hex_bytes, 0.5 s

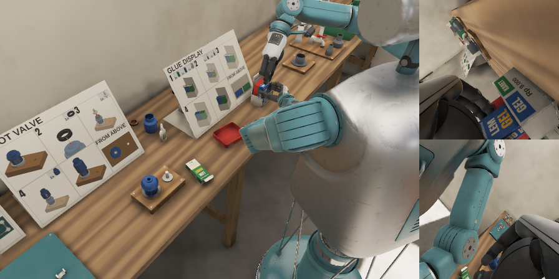R 182 543 810, -12 97 -19, -47 -22 -85, 3, tips 15 34 124, 16 60 125, 6 44 74. L 241 785 1093, -75 16 64, -64 0 -76, 35, tips 15 -21 124, 21 -70 125, 5 -71 125. Base. Camera 1628, 0 71 71, 100 0 0

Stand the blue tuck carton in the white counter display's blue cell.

800800800800800800F6580080080080080080080080080082D7FF810800800800CBF800800800800800800800800800800800800
